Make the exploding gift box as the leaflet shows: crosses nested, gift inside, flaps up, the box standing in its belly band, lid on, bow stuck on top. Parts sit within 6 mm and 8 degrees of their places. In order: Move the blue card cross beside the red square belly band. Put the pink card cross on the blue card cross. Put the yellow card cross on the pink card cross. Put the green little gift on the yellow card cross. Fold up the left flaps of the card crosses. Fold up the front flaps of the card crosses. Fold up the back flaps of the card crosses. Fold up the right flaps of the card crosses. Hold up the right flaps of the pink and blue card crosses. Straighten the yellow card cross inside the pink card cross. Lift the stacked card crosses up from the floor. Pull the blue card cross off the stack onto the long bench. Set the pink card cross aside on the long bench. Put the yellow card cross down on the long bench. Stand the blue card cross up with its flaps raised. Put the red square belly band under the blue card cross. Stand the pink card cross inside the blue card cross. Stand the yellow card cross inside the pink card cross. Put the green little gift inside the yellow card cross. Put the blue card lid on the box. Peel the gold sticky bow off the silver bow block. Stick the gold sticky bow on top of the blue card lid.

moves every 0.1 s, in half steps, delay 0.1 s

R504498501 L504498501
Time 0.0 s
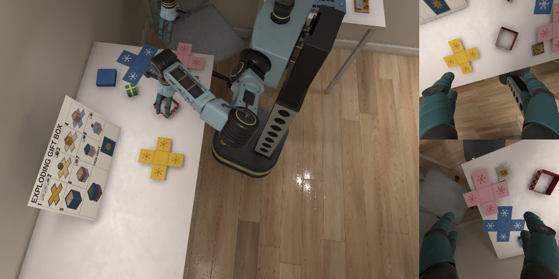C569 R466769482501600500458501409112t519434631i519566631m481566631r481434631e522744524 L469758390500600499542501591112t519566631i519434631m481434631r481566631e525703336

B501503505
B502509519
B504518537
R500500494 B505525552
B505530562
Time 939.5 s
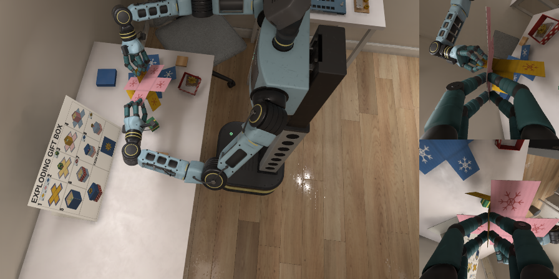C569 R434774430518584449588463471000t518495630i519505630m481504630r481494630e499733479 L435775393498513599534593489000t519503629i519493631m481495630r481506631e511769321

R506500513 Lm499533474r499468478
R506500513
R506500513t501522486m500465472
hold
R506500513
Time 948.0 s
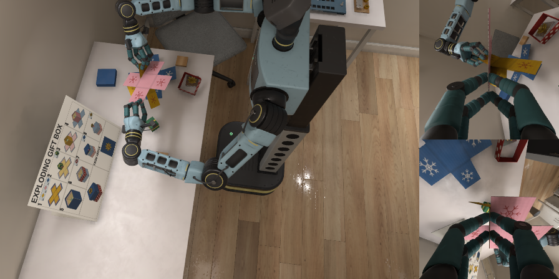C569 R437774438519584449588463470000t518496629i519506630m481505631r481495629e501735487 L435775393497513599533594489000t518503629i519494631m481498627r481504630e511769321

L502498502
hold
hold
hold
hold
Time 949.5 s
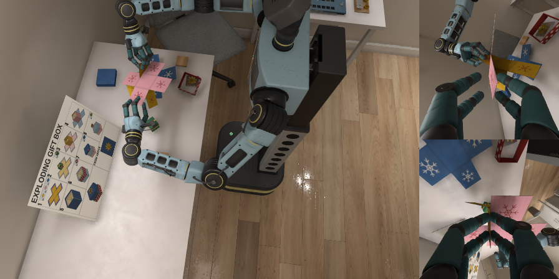C569 R437774438518584449588463470000t518496629i519506630m481506631r481495629e501735487 L435775393497513599533594489025t518520631i519479631m481482630r481519631e511769321

hold
hold
Lm500499500
hold
R502502502496502503500 L500496502496500501500
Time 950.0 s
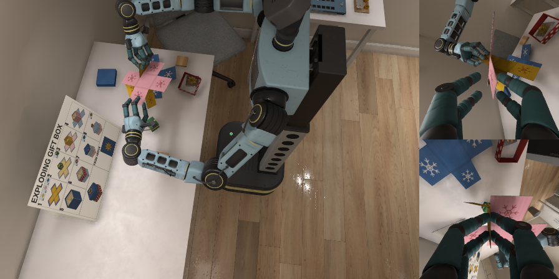C569 R437774438518584449588463470000t518496629i519506630m481506631r481495629e501735487 L435775393497513599533594489025t518521631i519479631m481480631r481521631e511769321

R497510506488504504500 L499492506486498504500
R491520509480506505500 L498486512475492507500
R489526512477508507500 L501482524467484513500
R489526510477510507500 L508480531464478515500
R489526510477510507500 L515480536464474517500
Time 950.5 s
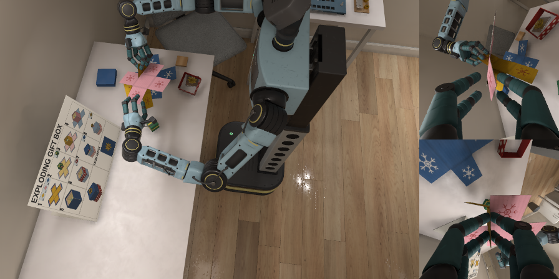C569 R435777439515580442588462471000t518496629i519506630m481506631r481496629e502738489 L434774394493523597531593480025t518521631i519479631m481479631r481521631e510767318

R487526510477510507500 L517480536466474519500
R489526508478508505500 L519482534466474521500
R489524508479508507500 L517488534469474522500
R491524507481508507500 L519492536469474522500
R491522507481508507500t500520487m500463470r500532475 L520498540471474524500
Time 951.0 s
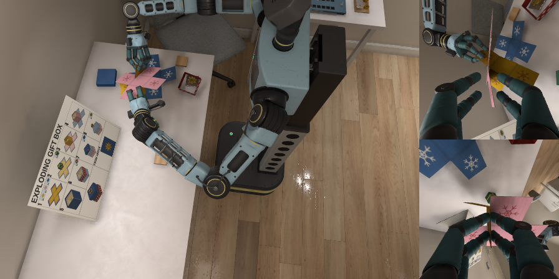C569 R432782440508570429588461472000t518496629i519506630m481506631r481496629e504744490 L436771401471544585524589462025t518521631i519479631m481479631r481521631e512762311

R491522505482508504500 L520504542473474524500
R493520505484508504500 L518510542475474524500
R492518503486506504500 L518514540477472525500
R492514503489506506500 L517516538479472525500
R494512503488506504500 L519514538479472527500
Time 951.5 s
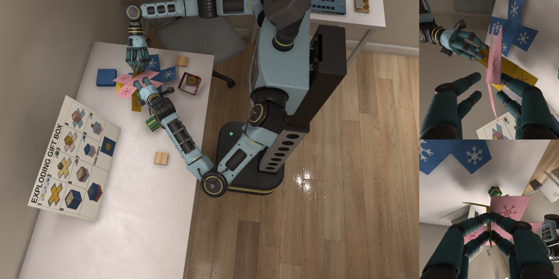C569 R429786441502561421588461472000t518496629i519506630m481506631r481496629e506747490 L439773409449553568518584449025t518521631i519479631m481479631r481521631e511763313

R496510503490504503500 L519514536481472525500
R498508502492504503500 L520514532485474522500
R498504500494502503500 L518512526488478518500
L515510518492482515500
R502500498 L512506511493488511500
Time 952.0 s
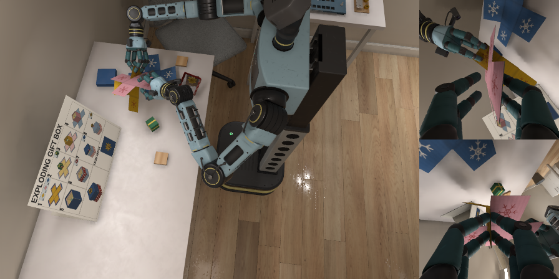C569 R428789442498556417588461472000t518496629i519506630m481506631r481496629e506748489 L442776416430550550515580442025t518521631i519479631m481479631r481521631e513772323

R504500499498502500500
L504502501
R504498499
R504498499500500500500
Rt500519488i501465472
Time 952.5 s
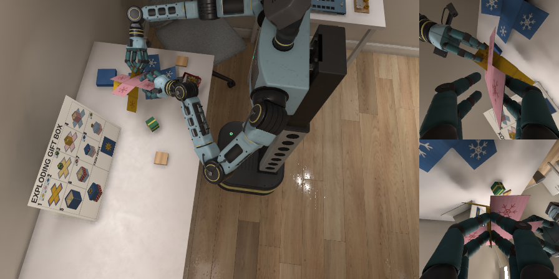C569 R428789441497555416588461472000t518496629i519506630m481506631r481496629e506749488 L443777417425548545514579440026t518521631i519479631m481479631r481521631e514774326

hold
hold
hold
hold
L502498498
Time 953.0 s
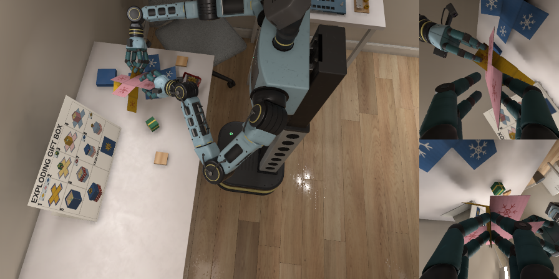C569 R428789441498555416588461472000t518496629i519506630m481506631r481496629e506748488 L443777417425548545514579440026t518521631i519479631m481479631r481521631e514774326

hold
hold
hold
hold
hold
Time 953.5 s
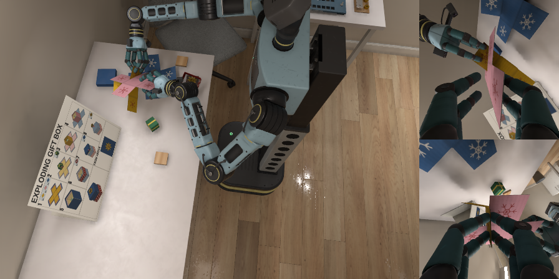C569 R428789441498555416588461472000t518496629i519506630m481506631r481496629e506748488 L443777417425548545514579440026t518521631i519479631m481479631r481521631e514774326

Lt500496500i500505500m500505500r500496500
hold
Lr500496500
Lt500496500i500505500m500505500r500496500
Li500505500m500505500r500496500
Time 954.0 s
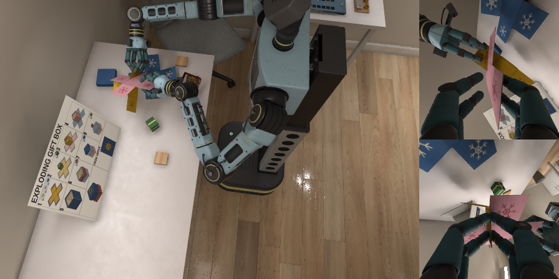C569 R428789441498555416588461472000t518496629i519506630m481506631r481496629e506748488 L443777417425548545514579440018t518517631i519483631m481483631r481518631e514774326

Lt500496500i500505500r500496500
Lt500501500i500505500m500505500r500496500
Li500505500m500505500r500496500
Li500505500m500505500r500496500
Li500505500m500505500r500496500
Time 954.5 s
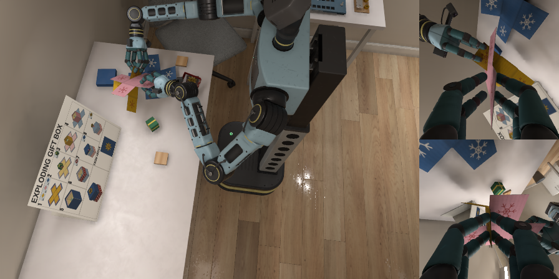C569 R428789441498555416588461472000t518496629i519506630m481506631r481496629e506748488 L443777417425548545514579440009t518515631i519490631m481490631r481512631e514774326

Li500505500m500505500r500496500
Lt500501500i500503500r500496500
Lt501500500i500501499m500502499r500499499
Lt500492498i500512494m500512494r500487494
Lt500483493i500524485m500525484r500475485
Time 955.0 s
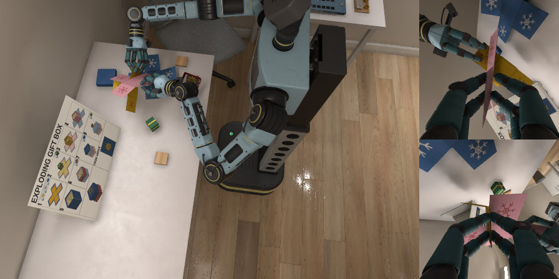C569 R428789441498555416588461472000t518496629i519506630m481506631r481496629e506748488 L443777417425548545514579440005t518516631i519495631m481494631r481509631e514774326

Lt500476487i500532475m500535473r500465474
Rt500519489m501462469r501531475 Li500530475m500534472r500465473
Lm500533473
R504498499
Lr500465474
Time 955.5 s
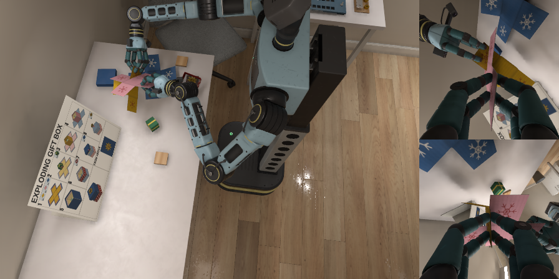C569 R428789441498555416588461472000t518496629i519506630m481506631r481496629e506748488 L443777417425548545514579440000t518511629i519500629m481497630r481507630e514774326

Lt500481489
hold
hold
R504498501
hold
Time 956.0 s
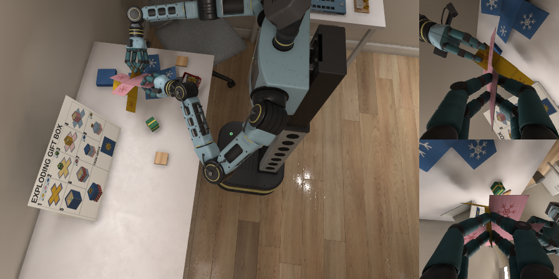C569 R428789441498555416588461472000t518496629i519506630m481505631r481495629e506749488 L443777417425548545514579440000t518511629i519500628m481497630r481508630e514774326

Rt500512493i501475483m501473482r501522486
Rt500503499i500494497m500493497r500506498
Rt500499500i500502500m500502500r500498500
Rt500496500i500503500m500503500r500497500
Rt500493500i500506499m500508499r500493500
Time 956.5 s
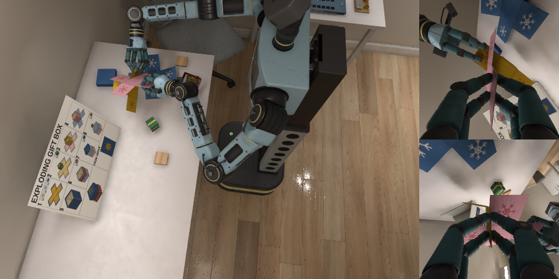C569 R428789441498555416588461472000t518495629i519508631m481507632r481494629e506749489 L443777417425548545514579440000t518511629i519500628m481497630r481508630e514774326

Rt500482501i500515500m500517499r500482501
Rt501485501i500513500m500514499
Rt501490501m500509500r500490501
Ri500503500
Rt500499501
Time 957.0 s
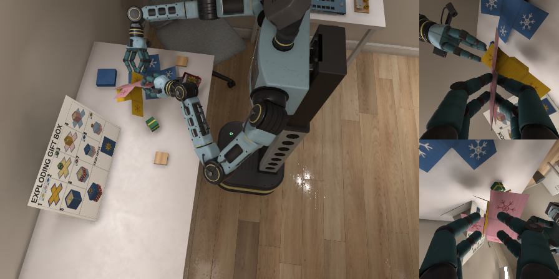C569 R428789441498555416588461472028t519478630i519522631m481522631r481478630e506749489 L443777417425548545514579440000t518511629i519500628m481497630r481508630e514774326

Rr500500501
hold
hold
hold
hold
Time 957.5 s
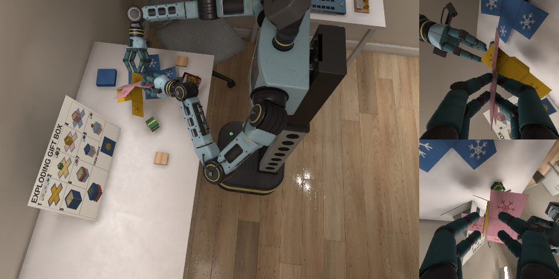C569 R428789441498555416588461472030t519477631i519523631m481523631r481477631e506749489 L443777417425548545514579440000t518511629i519500628m481497630r481508630e514774326

R504488516
R504478532
R506464556 Lt500481490i500529476r500465473
R507452570
R514442573505496503500
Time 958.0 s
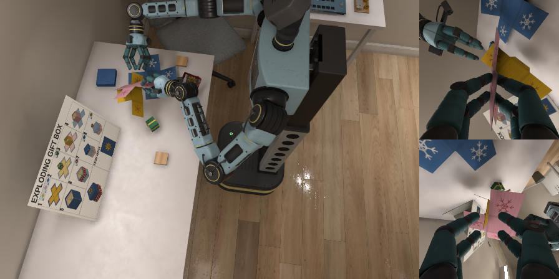C569 R428786446498555416588461472030t519477631i519523631m481523631r481477631e506748491 L443777417425548545514579440000t518511629i519500628m481497630r481508630e514774326

R523436567509492509500
R537430551516488516500e529486567 L504500501494502503500
R548428540521484521500 L506502501487504506500
R555424531524482525500 L510504503475506511500
R558424526526480525500 L513506504468508515500
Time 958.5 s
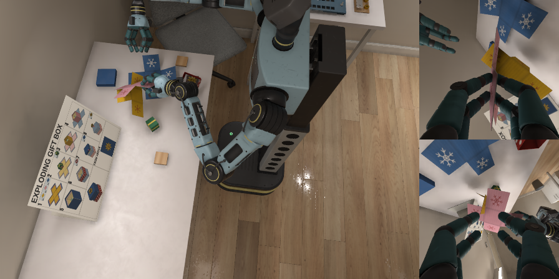C569 R432773459497561421592470474030t519477631i519523631m481523631r481477631e511745503 L443777417425548545513577438000t518511629i519500628m481497630r481508630e513773326

R556422525526480525500 L513504504462508517500
R554424525526480525500 L513506504460510518500
R547430522523480523500 L512506502460510518500
R543438520521482519500 L513506504460510518500
R534452515516486516500 L513508504460510518500
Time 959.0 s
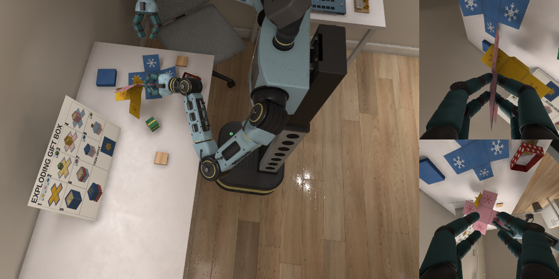C569 R443758465494574433598491482030t519477631i519523631m481523631r481477631e518741514 L445779418421550537500560420000t518511629i519500628m481497630r481508630e510772328

R526466511512490511500 L513508504460510518500e476488513
R515480506e506488511 L513508504460510518500
L513506504460510518500
L513506506460510518500
L515506506460510518500
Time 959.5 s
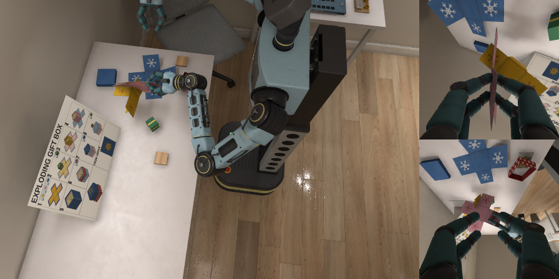C569 R447752467493579439599500489030t519477631i519523631m481523631r481477631e521738518 L447780419417549528488534407000t518511629i519500628m481497630r481508630e506770330

R504498497 L515508504460510518500r499464472
L515508504458510518500
L512508502458510518500
L513508504460510518500
L512508502460510518500
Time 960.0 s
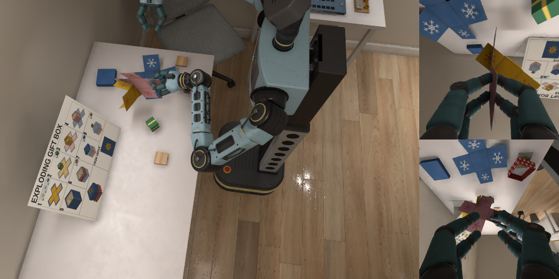C569 R447752467493579439599500489030t519477631i519523631m481523631r481477631e521737518 L450782420413545521479504402000t518511629i519500628m481497630r481507630e503769334

L514508502460510518500
L514506502460510518500
L514508502460510518500e486486516
L513508504460510518500
L513508504460510518500
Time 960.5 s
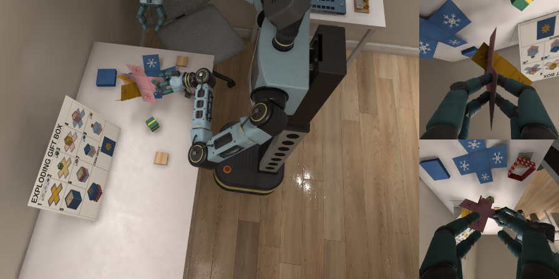C569 R447752467493579439599500489030t519477631i519523631m481523631r481477631e521737518 L452784420409539515473473408000t518511629i519500628m481497630r481507630e501767337

L515508504460510518500
L515506504460510518500
L515508504460510518500t501482491i499529476m499533473r499464472
L515508504460510518500
L512508502460510518500
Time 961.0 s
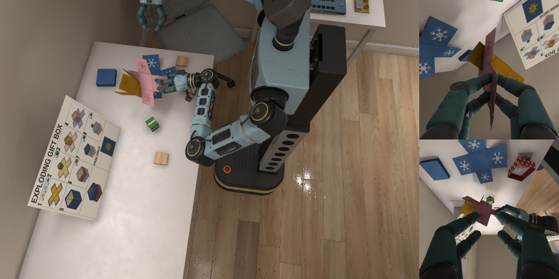C569 R447752467493579439599500489030t519477631i519523631m481523631r481477631e521737518 L454785421406531512472445422000t518511629i519500628m481497630r481507630e498765340

L512508502460510518500
L512508502460510518500
L512508502460510518500
L512508500460510518500
L512508500460510518500e488486514
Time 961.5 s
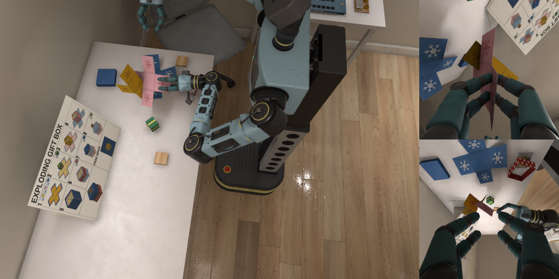C569 R447752467493579439599500489030t519477631i519523631m481523631r481477631e521737518 L456787422403522511476421443000t519511629i519500628m481497630r481507630e497764343

L512508500460510520500
L512508502460510518500
L512508502460510518500
L512508502460510518500
L512508500464508517500
